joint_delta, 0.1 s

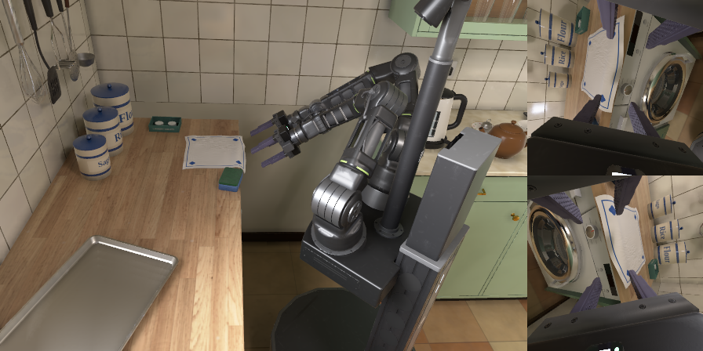R joints 54 37 55 124 -50 -2 -106, 585 -83 17, 60 59 -53, 38 37 85, 60. L joints -90 64 -50 108 -31 48 26, 494 9 18, 58 57 -58, -42 -40 -82, 60. Torso joints 527. Camera -315 967 824, 52 -63 -58, -75 -66 5

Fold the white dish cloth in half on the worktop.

R495501497496501501501500 L502500499501499498499500
